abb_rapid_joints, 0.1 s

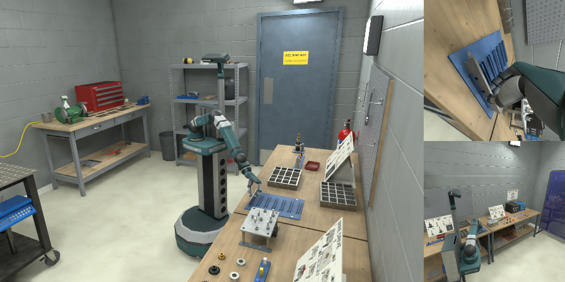R joints -76 60 74 -1 -46, 250 718 39, 49 19 -85, -36 93 0, 13, tips 15 33 125, 21 61 125, 4 61 126. Torso joints 639. Base. Camera 1474 1634 900, -66 -68 -32, -71 70 -3
MoveAbsJ [-76.2,59.6,74.1,-1.0,-45.6], vmax, fine, tool0;
g_MoveTo 13.0;
Set_thumb [15.0,32.9,124.7];
Set_index [21.1,60.8,125.4];
Set_middle [4.1,60.9,125.6];
Set_torso [639.1];
Set_base [0.0,0.0,0.0];

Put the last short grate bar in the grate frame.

MoveAbsJ [-76.2,60.5,73.6,-1.4,-45.6], vmax, fine, tool0;
g_MoveTo 12.9;
Set_thumb [15.2,33.0,124.7];
Set_index [21.3,60.1,125.6];
